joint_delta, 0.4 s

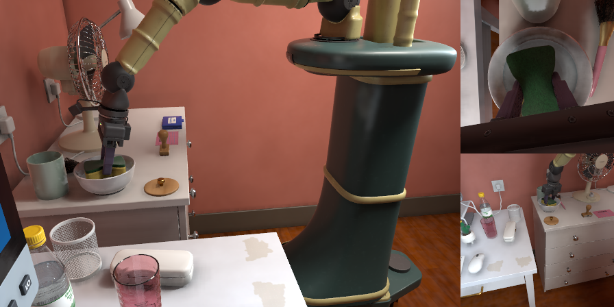R joints -13 78 8 59 -16 28 10, 715 196 863, 25 7 -97, 29 -96 1, 43. Torso joints 831. Camera 508 1036 1252, -12 -91 -41, -99 13 -1

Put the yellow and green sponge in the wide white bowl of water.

R498531499472500495498497
